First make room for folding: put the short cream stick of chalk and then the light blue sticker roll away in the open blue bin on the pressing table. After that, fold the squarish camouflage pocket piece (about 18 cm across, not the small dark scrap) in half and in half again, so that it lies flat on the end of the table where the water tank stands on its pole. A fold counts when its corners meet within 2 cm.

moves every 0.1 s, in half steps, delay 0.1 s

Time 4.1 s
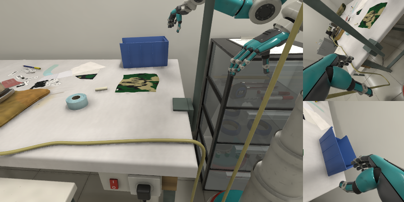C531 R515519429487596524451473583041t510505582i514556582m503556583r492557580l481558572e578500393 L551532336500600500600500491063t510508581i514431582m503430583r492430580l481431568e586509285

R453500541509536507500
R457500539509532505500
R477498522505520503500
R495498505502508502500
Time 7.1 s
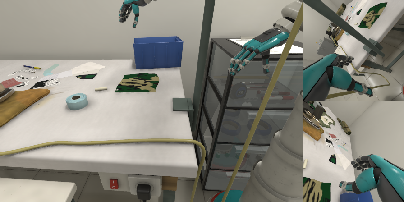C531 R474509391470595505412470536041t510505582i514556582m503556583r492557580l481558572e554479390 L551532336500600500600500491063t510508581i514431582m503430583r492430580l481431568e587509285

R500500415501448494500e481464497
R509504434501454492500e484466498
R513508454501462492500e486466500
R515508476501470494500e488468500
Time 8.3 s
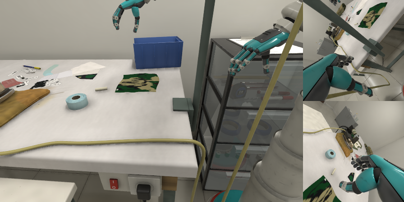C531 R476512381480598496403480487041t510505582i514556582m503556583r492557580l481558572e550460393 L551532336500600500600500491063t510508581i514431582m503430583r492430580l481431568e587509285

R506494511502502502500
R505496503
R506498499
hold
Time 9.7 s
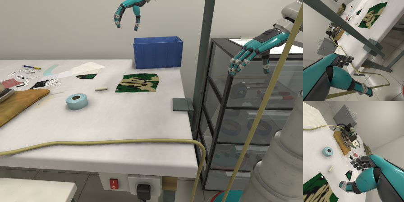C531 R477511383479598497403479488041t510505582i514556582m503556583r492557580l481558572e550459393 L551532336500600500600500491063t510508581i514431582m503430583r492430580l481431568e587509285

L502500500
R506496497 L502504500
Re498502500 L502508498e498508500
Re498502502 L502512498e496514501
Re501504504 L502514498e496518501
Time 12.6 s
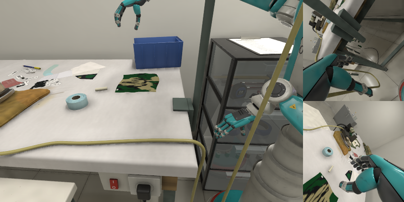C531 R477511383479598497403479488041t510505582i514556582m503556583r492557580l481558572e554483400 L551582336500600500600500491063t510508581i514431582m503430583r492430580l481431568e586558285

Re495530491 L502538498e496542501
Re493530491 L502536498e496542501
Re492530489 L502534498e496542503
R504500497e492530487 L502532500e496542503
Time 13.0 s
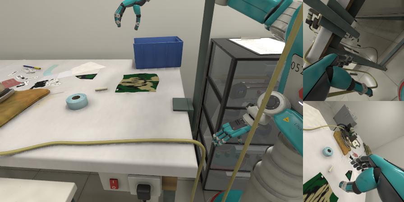C531 R477511383479598497403479488041t510505582i514556582m503556583r492557580l481558572e553489398 L551590336500600500600500491063t510508581i514431582m503430583r492430580l481431568e586568285

Re492528489 L502530500e496538503
Re490524489 L502526498e496530501
Re492520489 L502524498e498524500
Re492518489 L502522498e498522500
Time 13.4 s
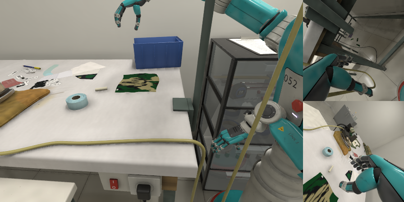C531 R477511383479598497403479488041t510505582i514556582m503556583r492557580l481558572e553494397 L551596336500600500600500491063t510508581i514431582m503430583r492430580l481431568e586574285

L502518500e498518500
Re493514491 L502514500e496514501
R504502497 L502512500e498512500
L502508498e498510500
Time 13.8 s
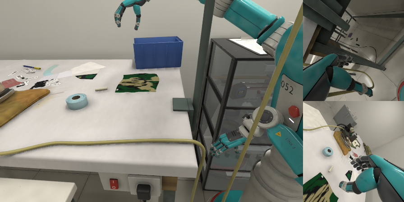C531 R477511383479598497403479488041t510505582i514556582m503556583r492557580l481558572e552496396 L551600336500600500600500491063t510508581i514431582m503430583r492430580l481431568e585578285

L502504498
R504500497
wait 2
Rt501501500i500501500
Rt514506500i501508499m500504501r500501500
Rt531523495i502522494m500517500r499509500l499503499
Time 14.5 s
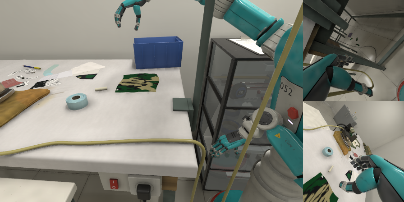C531 R477511383479598497403479488041t510506582i514557583m503556583r492557580l481558572e552496396 L551600336500600500600500491063t510508581i514431582m503430583r492430580l481431568e585578285

Rt536538484i503529489m500533494r499520497l497509496
Rt522548472i503526486m500536487r498529491l494517489
Rt497545471m500527485r497528485l494517488
Rt488529480i501507494r498515490
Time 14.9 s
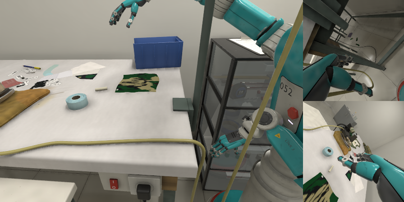C531 R477511383479598497403479488033t550547563i517588571m502592576r490582576l477570566e552496396 L551600336500600500600500491063t510508581i514431582m503430583r492430580l481431568e585578285

Rt490513490i500505495m500506494r499507494
Rt495505496i500504496r500504496l499504496
R499508494r500503497
R489534481500500502500t498501500r500502498
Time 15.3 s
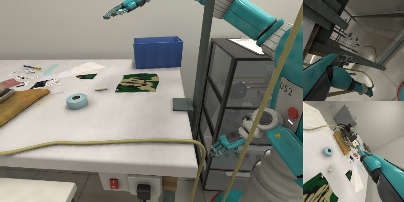C531 R477511383479598497403479488020t538568548i518594565m502601567r489594566l474580558e552497395 L551600336500600500600500491063t510508581i514431582m503430583r492430580l481431568e585578285

R479560469499500506500t499500501
R474570463499500508500
R474570463499498508500
R475570465499498506500
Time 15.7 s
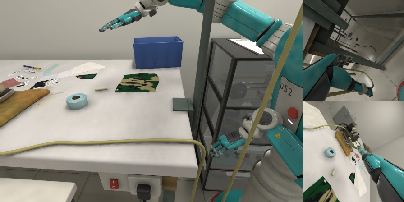C531 R472524377475597497404475488020t537569549i518595564m502601567r489595565l474581556e549502395 L551600336500600500600500491063t510508581i514431582m503430583r492430580l481431568e585578285

R475572465499500506500
R475572465499500508500e469530470
R474570463499500508500
R475568465499500508500
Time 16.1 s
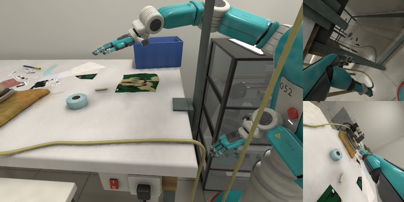C531 R465539370470595496405470487020t537569549i518595564m502601567r489595565l474581556e543508390 L551600336500600500600500491063t510508581i514431582m503430583r492430580l481431568e586578285

R475570465499498506500
R475570465501498506500
R479562469501500506500
R491534481
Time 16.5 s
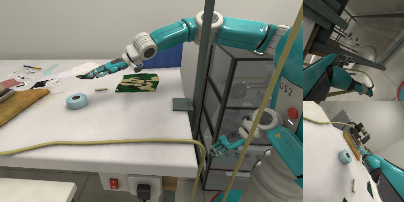C531 R459555363466594495407466487020t537569549i518595564m502601567r489595565l474581556e538519380 L551600336500600500600500491063t510508581i514431582m503430583r492430580l481431568e586578285

hold
R506498499500500502500
hold
hold
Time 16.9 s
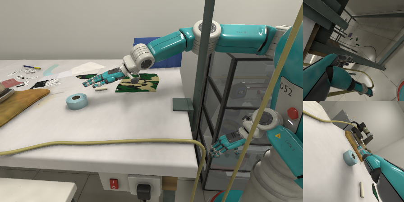C531 R457557361465593495407464487020t537569549i518595564m502601567r489595565l474581556e537521379 L551600336500600500600500491063t510508581i514431582m503430583r492430580l481431568e586578285

hold
hold
R508500503
hold
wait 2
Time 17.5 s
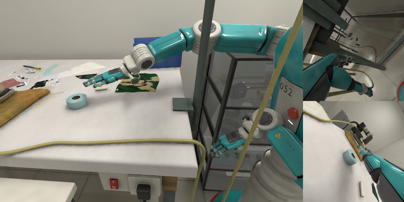C531 R457558362465593495407464487020t537569549i518595564m502601567r489595565l474581556e537521380 L551600336500600500600500491063t510508581i514431582m503430583r492430580l481431568e586578285

L502500500
R508496499e501510506 L502504500
Re499512506 L502510500e496510501
R506498499e499510504 L502514500e496516501
Re498510502 L502520500e496522503
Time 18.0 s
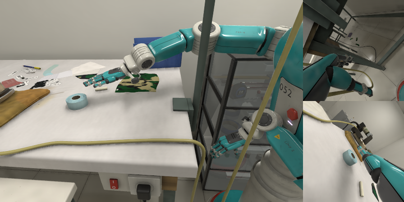C531 R458557362465593495407464487020t537569549i518595564m502601567r489595565l474581556e538522381 L551602336500600500600500491063t510508581i514431582m503430583r492430580l481431568e585580285

R506496499e499512504 L502526500e498528502
Re499514506 L500530500e496532501
Re499516506 L500532498e496536501
Re499520506 L502536498e492540499
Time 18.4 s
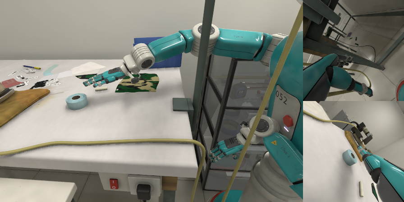C531 R458557362465593495407464487020t537569549i518595564m502601567r489595565l474581556e537524383 L551608336500600500600500491063t510508581i514431582m503430583r492430580l481431568e585587285

Re499522506 L502540500e488542498
Re499522504 L502542500e488542500
Re498524502 L502542500e494542499
R506498497e498526502 L502542500e496542501
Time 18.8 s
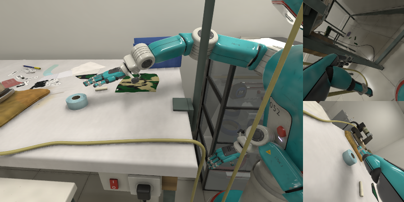C531 R458557362465593495407464487020t537569549i518595564m502601567r489595565l474581556e537528384 L551617336500600500600500491063t510508581i514431582m503430583r492430580l481431568e584596284

Re496528501 L502540500e496542501
Re496528501 L502538498e496542501
Re496528499 L502536498e496542503
R504500499e495526497 L500534500e496538503
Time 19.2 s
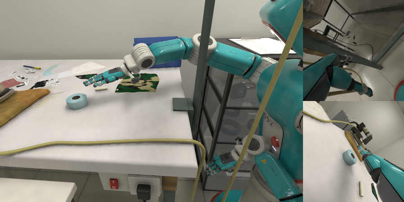C531 R458557362465593495407464487020t537569549i518595564m502601567r489595565l474581556e537533385 L551626336500600500600500491063t510508581i514431582m503430583r492430580l481431568e584605284

Re495522497 L500530500e496532503
Re495520497 L502524500e498526500
Re495518497 L502520500e498520500
L502514500e496514501
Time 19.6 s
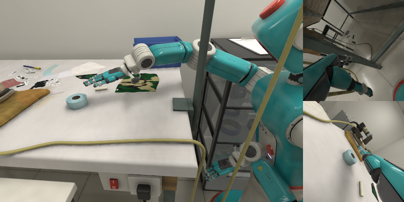C531 R458557362465593495407464487020t537569549i518595564m502601567r489595565l474581556e537537385 L551632336500600500600500491063t510508581i514431582m503430583r492430580l481431568e583611284

R504502499 L502508500e496510501
hold
hold
hold
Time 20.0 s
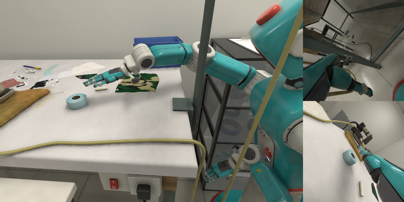C531 R458557362465593495407464487020t537569549i518595564m502601567r489595565l474581556e537537385 L551634336500600500600500491063t510508581i514431582m503430583r492430580l481431568e583612284

hold
R489516494499502504500
R474530490497502508500
R470534488499502510500
R475530492499502508500
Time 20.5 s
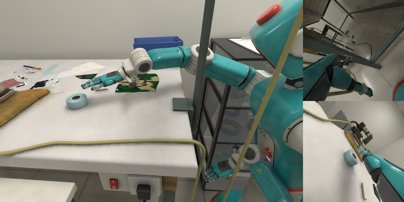C531 R454561360461592495409461488020t537569549i518595564m502601567r489595565l474581556e534542381 L551634336500600500600500491063t510508581i514431582m503430583r492430580l481431568e583612284

R481526493
R487522494500500502500
R495514497500500502500
hold
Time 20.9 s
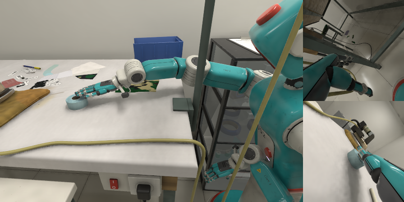C531 R448567359458591495410458489020t537569549i518595564m502601567r489595565l474581556e532548374 L551634336500600500600500491063t510508581i514431582m503430583r492430580l481431568e583612284

hold
hold
hold
R508502499
hold
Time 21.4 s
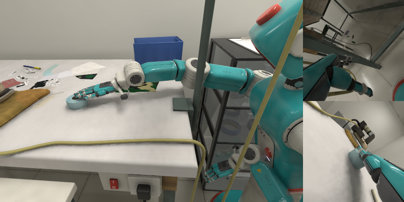C531 R448567359458591495410458489020t537569549i518595564m502601567r489595565l474581556e532548374 L551634336500600500600500491063t510508581i514431582m503430583r492430580l481431568e583612284

R506502501
hold
R508502499
R510502499
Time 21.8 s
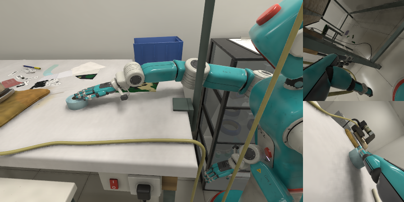C531 R448568359458591495410458489020t537569549i518595564m502601567r489595565l474581556e531548375 L551634336500600500600500491063t510508581i514431582m503430583r492430580l481431568e583612284

R514500500502498498500
R520498499501498494500
R524498499501498494500
R526498498501496492500
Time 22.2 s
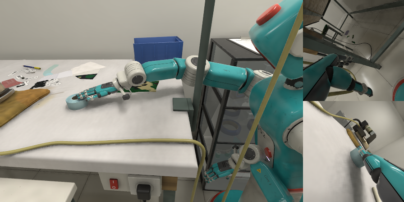C531 R451568359462592495409461487020t537569549i518595564m502601567r489595565l474581556e533546378 L551634336500600500600500491063t510508581i514431582m503430583r492430580l481431568e583612284

R528496500501496490500
R528496498501496490500
R528496500503496492500
R524498499501496494500
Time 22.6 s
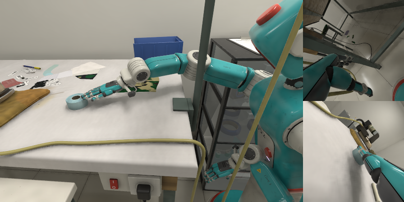C531 R456567359468595495407468484020t537569549i518595564m502602567r489595565l474581556e534543383 L551634336500600500600500491063t510508581i514431582m503430583r492430580l481431568e583612284

hold
hold
hold
R496496499501502504500
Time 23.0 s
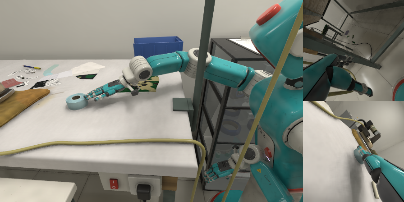C531 R457567359469595494407468484020t537569549i518595564m502602567r489595565l474581556e535542384 L551634336500600500600500491063t510508581i514431582m503430583r492430580l481431568e583612284

R486494498499506510500
R478498499498508514500
R474502500498506514500
R476506501499504510500
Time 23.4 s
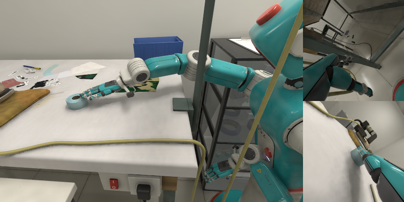C531 R451567359461592495409461488020t537569549i518595564m502602567r489595565l474581556e533545380 L551634336500600500600500491063t510508581i514431582m503430583r492430580l481431568e583612284

R482510501501502506500
hold
R504502499
hold
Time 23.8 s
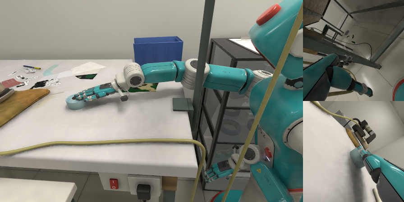C531 R448568359459591496410458488020t537569549i518595564m502602567r489595565l474581556e531548374 L551634336500600500600500491063t510508581i514431582m503430583r492430580l481431568e583612284

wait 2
R506502499
hold
R508502499
R508504501
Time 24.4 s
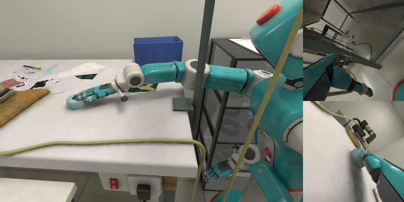C531 R448569359459591496410458488020t537569549i518595564m502602567r488595564l474581556e531549374 L551634336500600500600500491063t510508581i514431582m503430583r492430580l481431568e583612284

hold
R508504499
Ri500499501
hold
